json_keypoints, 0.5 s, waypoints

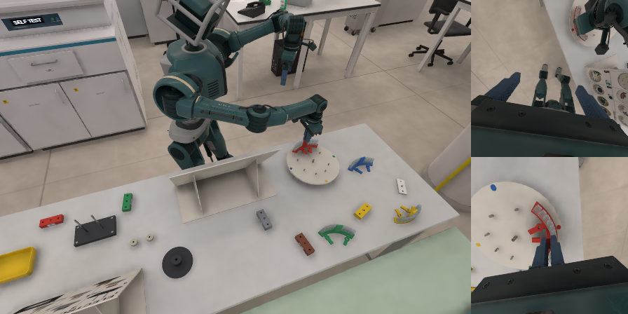R 557 33 108, 0 0 -100, -62 78 0, 7. L 396 132 359, 0 0 -100, 0 -100 0, 110. Base. Camera 508 -865 937, -21 62 -76, 94 33 1
{"right": {"points": [556.3, 33.1, 228.3, 565.0, 22.5, 108.3, 548.4, 43.4, 108.2]}, "left": {"points": [395.6, 131.7, 478.6, 395.8, 66.6, 358.6, 395.6, 196.6, 358.5]}, "base": [0.0, 0.0, 0.000]}

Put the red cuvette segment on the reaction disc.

{"right": {"points": [556.3, 33.1, 228.3, 563.1, 24.8, 108.3, 550.3, 41.1, 108.2]}, "left": {"points": [395.6, 131.6, 477.6, 395.8, 66.6, 357.6, 395.6, 196.6, 357.5]}}
